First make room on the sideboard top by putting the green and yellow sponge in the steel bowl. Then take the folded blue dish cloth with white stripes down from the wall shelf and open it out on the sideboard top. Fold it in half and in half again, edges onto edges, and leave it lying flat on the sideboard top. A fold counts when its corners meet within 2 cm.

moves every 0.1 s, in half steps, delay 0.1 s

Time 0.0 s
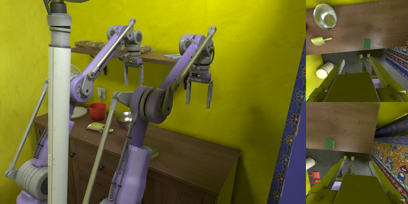C520 R552590489500600500584500446080e501559408 L479585538500600500584500446080e431564463

hold
L506524497501502499500
L513564493504502496500
L516590487507504496500
L517598486507504496500
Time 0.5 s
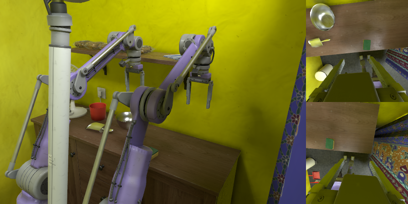C520 R552590489500600500584500446080e501559408 L481597537502600503583500445080e425557452

L518600487506504494500
L520602489506504494500
L521602487507504496500
L523600486508506494500
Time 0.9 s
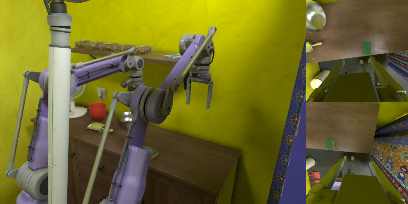C520 R552590489500600500584500446080e501559408 L486620534506599508582500442080e421554445

L524600484508506494500
L524600484506504494500
L527598482506504494500
L531596477508506494500
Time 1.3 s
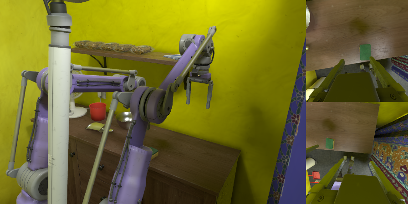C520 R552590489500600500584500446080e501559408 L491642530511599513579499439080e421554444

L535594476510506493500
L539592472510506493500
L532572476506506494500
L517534489503502497500
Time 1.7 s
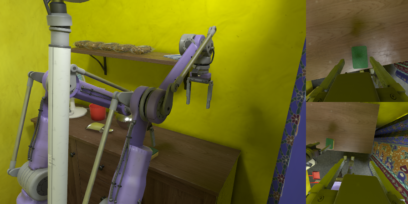C520 R552590489500600500584500446080e501559408 L499661525516597519576500435080e425555446

hold
hold
hold
hold
L500520500
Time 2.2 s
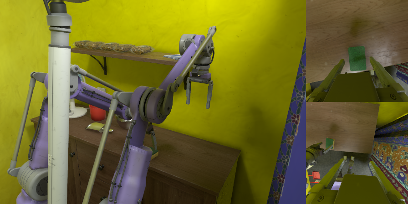C520 R552590489500600500584500446080e501559408 L499662524517597520576500435080e425555446

L500540500
L500546503
L500546503
L501546501
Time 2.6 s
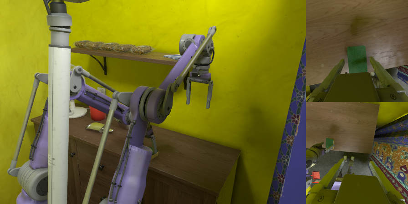C520 R552590489500600500584500446080e501559408 L499670525517597520576500435080e429558450

L500542500
L500524500
hold
hold
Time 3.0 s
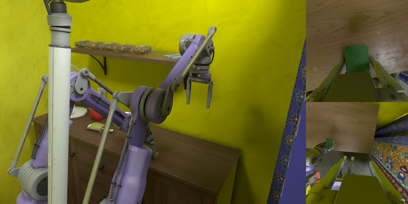C520 R552590489500600500584500446080e501559408 L499677525517597520576500435080e431559453

L500500500500500500470
hold
L500500500
hold
hold
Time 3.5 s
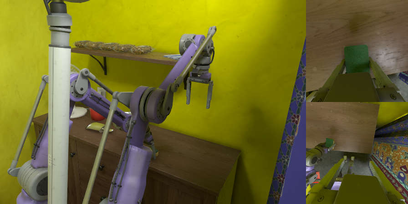C520 R552590489500600500584500446080e501559408 L499677525517597520576500435056e431559453

hold
hold
hold
L500454500
L500408500
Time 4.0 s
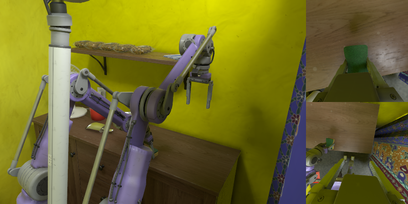C520 R552590489500600500584500446080e501559408 L500673525517597520576500435052e429558451

L494394511500498500500
L487404530
L479430561501492499500
L469460588506486497500
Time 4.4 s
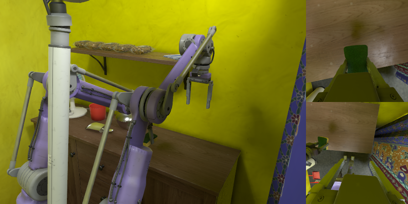C520 R552590488500600500584500446080e501559408 L497653531516597520578500438052e424555446

L464484602507486496500
L462498603506486497500
L461504605506486497500
L462506606506488497500
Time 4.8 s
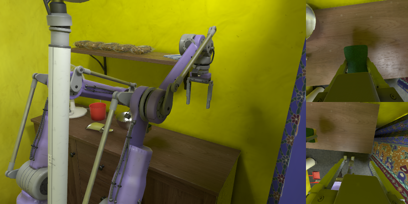C520 R552590489500600500584500446080e501559408 L488652554516595526585500447052e426559455

L462506603506488497500
L462506603506486497500
L462506603507486499500
L459506603507488499500
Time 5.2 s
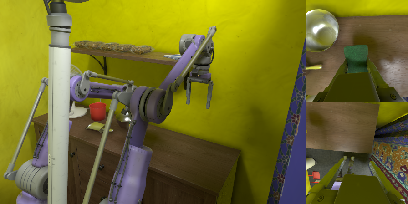C520 R552590489500600500584500446080e501559408 L480653577515594531589501455052e428566467

L459504603506488497500
L462504603506486497500
L464506602506486497500
L462506603506488497500
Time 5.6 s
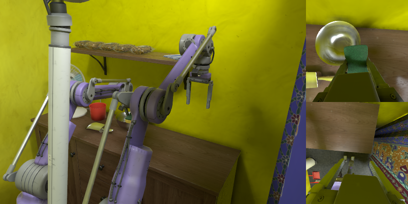C520 R552590489500600500584500446080e501559408 L471654600513592536593500464052e428577481

L461504605506488497500
L464504596507488499500
L479504558504492499500
L493500518
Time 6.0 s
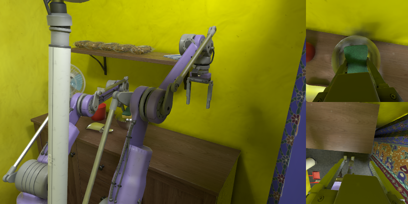C520 R552590489500600500584500446080e501559408 L464655619512591539596500472052e428595494

hold
L501498499503500500500
hold
hold
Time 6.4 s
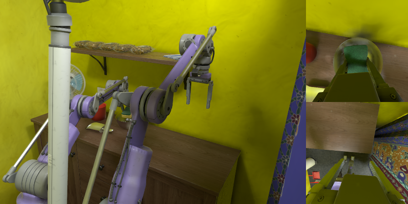C520 R552590489500600500584500446080e501559408 L464655619512591541596500472052e427594494

L501530499
L501558499
L503562500
L501552501
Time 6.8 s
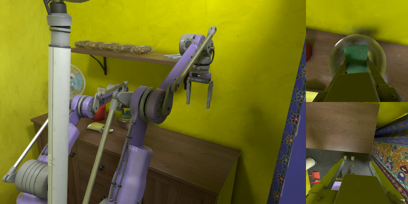C520 R552590489500600500584500446080e501559408 L464665619512591541596500472052e428595494

L500548500
L499544499500500500528
L499526499
L500508500
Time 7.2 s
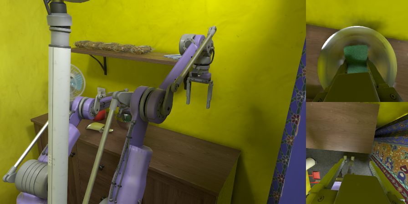C520 R552590489500600500584500446080e501559408 L464673619512590541596500472066e428597495

hold
L500500500
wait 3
R500494500e500494500 L501494501
R501480501e499478499 L503478503e503478503
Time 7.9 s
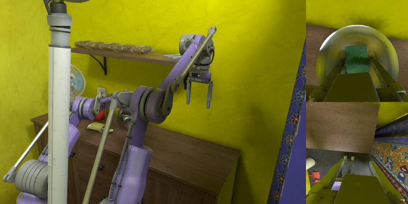C520 R552590489500600500584500446080e501559408 L464673619512591541596500472080e428597495

R503462503e497456497 L503460503e504452504
R503450503501500499500e497442494 L503448506e504434507
R501446504e496436493 L503444506500500500500e504428507
R500452503e496438493 L501452501e504426507
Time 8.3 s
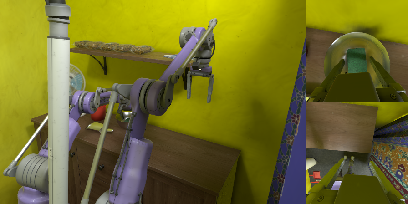C520 R553580489501600501584500446080e500548408 L465663620512590541596500472080e429584496

R499460499e493438490 L499462499e506426508
R499476496499500501500e489438483 L496480496e506430511
R499496496e491458486 L494500492499500501500e504454510
R499506499499500501500 L496510493
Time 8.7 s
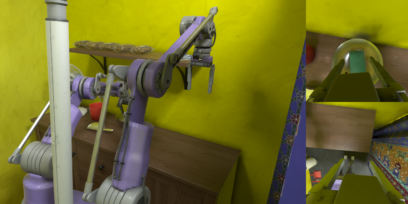C520 R552573489501600501584500446080e498535405 L464656620512590542596500472080e430569498

hold
hold
hold
R479474530510500493493 L503470466504514496500
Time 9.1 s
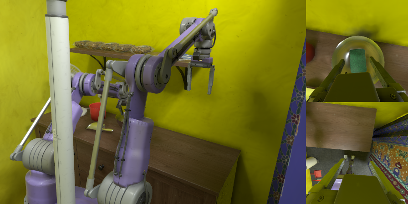C520 R552574488500600500584500446080e499536405 L463657618512590541596500472080e430570498

R452452557520500486485 L501448428510526490500
R435440557524500484500 L493434408513530487500
R435440554525500483492 L491432407513532487500
R441442560527502484500 L497432412513532487500
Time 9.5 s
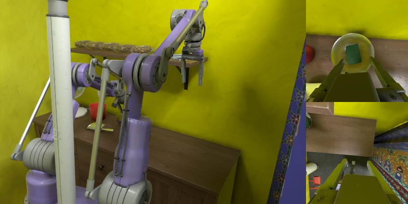C520 R541564499510599514584499446059e494535403 L463646603526586544589497454080e424551481

R445442564525500486493 L500432418513532487500
R444442562524500484500 L501426422511532489500
R439442561525500483492 L504416428511530489496
R441442562527500484500 L505410435510526490500
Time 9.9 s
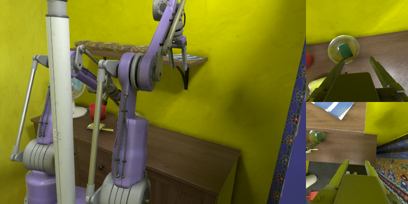C520 R529551512522592532584499445045e491535405 L463630585544579544575495434080e418539463

R449444568527500484497 L508406441508520491489
R471456584527500482500 L511404449506516494500
R492472596528500483500 L510402456504512496494
R516486600528500483500 L513400462504510496500
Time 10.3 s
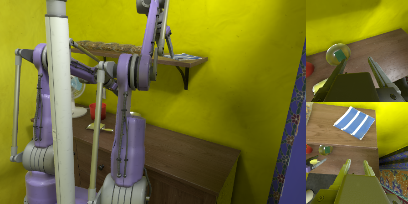C520 R519540529533581549584499445040e489537413 L465609572554574541564495424063e415533447

R532498599525500483500 L515398465504510496494
R539502597524500484500 L515396467503510494500
R540504599524500484500 L514396472503510494494
R539504597524500484500 L515396473504508496500
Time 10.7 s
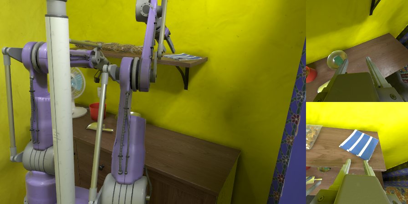C520 R526540551542565563584500445040e490542423 L468586564559571539558496419051e414532437

R536504589523500486500 L517394474504508496494
R523502554514500491500 L517394472504508496500
R507500518 L517394472504510496493
R500498500501500499500 L517394472504510496500
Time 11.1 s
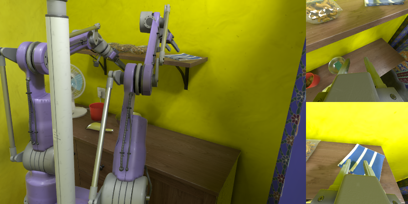C520 R532540566547553571583500445040e492547430 L471563558563568537553497415039e413532433

L520396477504510496496
L537402491503510494500
L555414507504512493500
R501500501 L575438529507514493500
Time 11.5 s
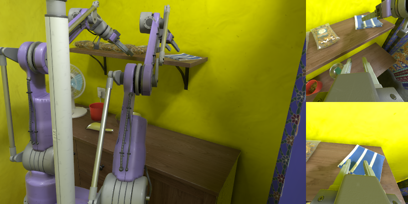C520 R532540566547553571583500445040e491546430 L478541554568565533546498411034e415532441

L582464545506514494500
L557486534504510496500
L520496514
hold
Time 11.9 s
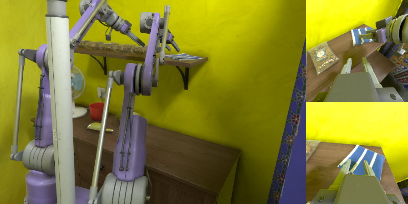C520 R532540566547553571583500445040e492546430 L491534561573562530538500407034e419535454

R497498497
hold
hold
L501502501
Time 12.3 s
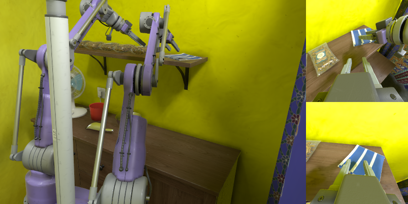C520 R532540566547553571583500445040e491547430 L491534561573562530538500408034e419535454

R501500501 L501500501
hold
hold
hold
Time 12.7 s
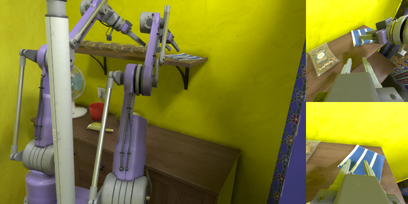C520 R532540566547553571583500445040e492547430 L491534561573562530538500408034e419536454

R499502501
R499506504
R497508506
R499508507
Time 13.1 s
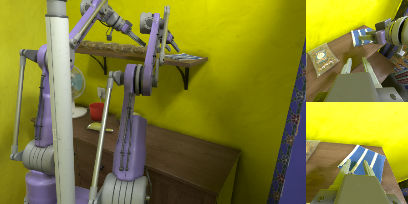C520 R532541567547553571583500445040e491547431 L491534561573562530538500408034e419536454

R500508506
R500508506
R499508504
R497508506
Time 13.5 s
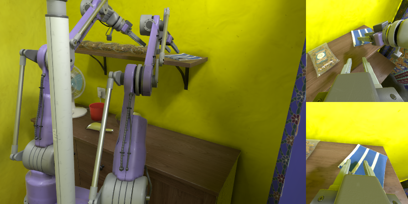C520 R531543568547553571583500445040e491547431 L491534561573562530538500408034e419536454

R499508507
R499508507
R500510506
R499510504
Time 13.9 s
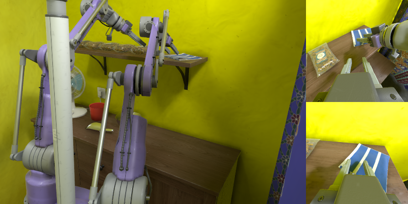C520 R531545570547553571583500445040e491547431 L491534561573562530538500408034e419536454

R500508503
R500508503
R500508503
R500506500
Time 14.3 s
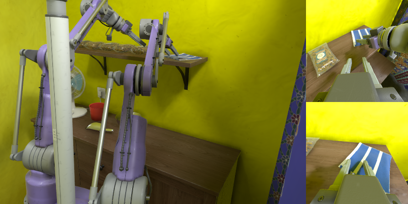C520 R531547570547553571583500445040e491547431 L491534561573562530538500408034e419536454

R500506500
R500508500
R500508500500502500500
R500500500500500500500
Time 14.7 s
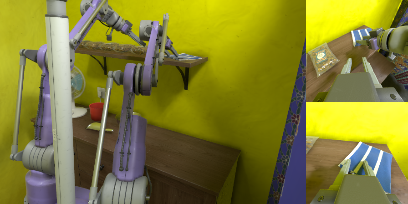C520 R531548570547553571583500445040e491546430 L491533561573562530538500408034e419535454

hold
hold
hold
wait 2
R500502494499496501500
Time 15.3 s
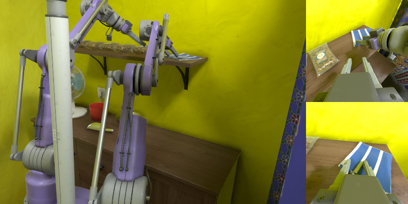C520 R531548570547553571583500445040e491546430 L491534561573562530538500408034e419536454

R500502489499490501500
R500502483500486500500
R501500482500486500500
R501500487500490500500
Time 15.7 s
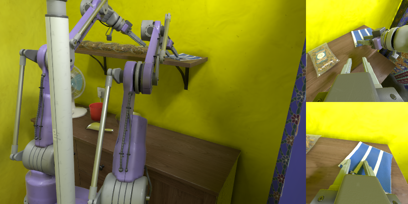C520 R531548568541553574587500452040e492542423 L491534561573562530538500408034e419536454

hold
hold
hold
R499502490500492500500
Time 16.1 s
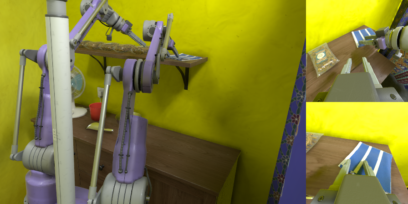C520 R531548567539553576589500454040e492542422 L491534561573562530538500408034e419536454

R500502480499482501500
R501502473499476501500
R501502470500474500500
R501502470500474500500
